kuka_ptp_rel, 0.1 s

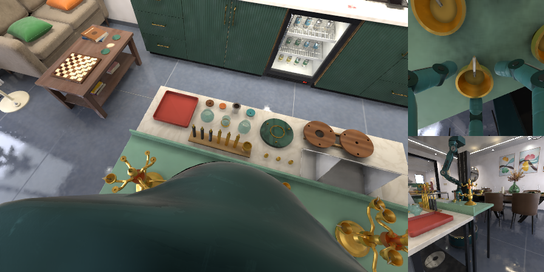R joints -131 -35 96 -41 -75 -63, 110 72 791, 0 0 -100, -87 -49 0, 54, tips 0 -35 152, 31 18 152, -31 18 152. Torso joints 844. Base. Camera 91 18 1719, 44 13 -89, 28 -96 0

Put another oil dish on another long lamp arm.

PTP_REL {A1 0.02, A2 0.18, A3 -0.38, A4 -0.04, A5 0.16, A6 0.12}
GRIP(54.0)
